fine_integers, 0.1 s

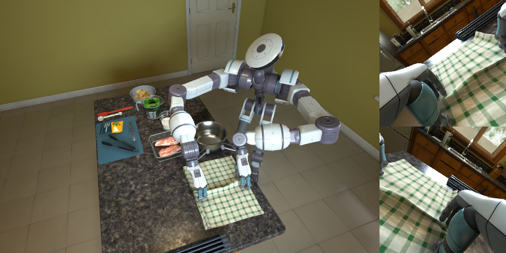R 936 -68 21, 1 1 -100, 75 66 1, 48, tips 21 19 153, 30 88 155, 6 87 155. L 775 109 21, 2 1 -100, -75 -66 -2, 52, tips 21 -17 153, 30 -87 154, 6 -91 155. Camera 1636 254 1156, -67 -36 -65, -45 89 -3
93564,-6821,2094,13007,28549,224,4837,2110,1903,15333,2990,8840,15467,581,8721,15468,77453,10855,2097,-28523,12826,-207,5163,2081,-1704,15332,2998,-8720,15448,556,-9093,15456

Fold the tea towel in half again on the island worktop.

93692,-6831,1422,12999,28556,253,3823,2110,2447,15322,2990,8340,15467,581,8221,15468,77612,10960,1530,-28453,12797,-204,4160,2181,-2304,15332,2998,-8220,15448,556,-8593,15456
